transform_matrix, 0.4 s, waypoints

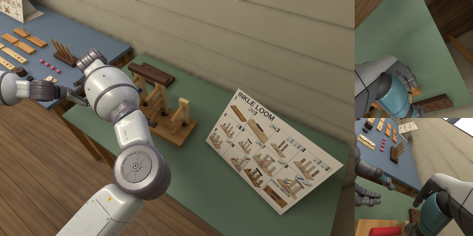R 721 422 992, 32 9 -94, 19 97 16, 27, tips 21 25 153, 22 91 155, 9 54 93. L 657 502 899, 98 17 -11, 6 27 96, 45, tips 22 -25 153, 34 -91 155, 9 -91 154. Base. Camera 526 -345 1637, 36 47 -81, 77 -64 -3
right matrix: -0.928 0.189 0.320 0.721 0.229 0.969 0.094 0.422 -0.292 0.161 -0.943 0.992; gripper: 0.027; thumb: 0.021 0.025 0.153; index: 0.022 0.091 0.155; middle: 0.009 0.054 0.093
left matrix: -0.196 0.057 0.979 0.657 0.948 0.268 0.174 0.502 -0.253 0.962 -0.106 0.899; gripper: 0.045; thumb: 0.022 -0.025 0.153; index: 0.034 -0.091 0.155; middle: 0.009 -0.091 0.154
base: 0.000 0.000 0.000

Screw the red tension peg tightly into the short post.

right matrix: -0.929 0.188 0.319 0.722 0.229 0.969 0.093 0.422 -0.292 0.160 -0.943 0.992; gripper: 0.026; index: 0.021 0.090 0.155
left matrix: -0.298 -0.109 0.948 0.655 0.858 0.404 0.316 0.535 -0.417 0.908 -0.027 0.906
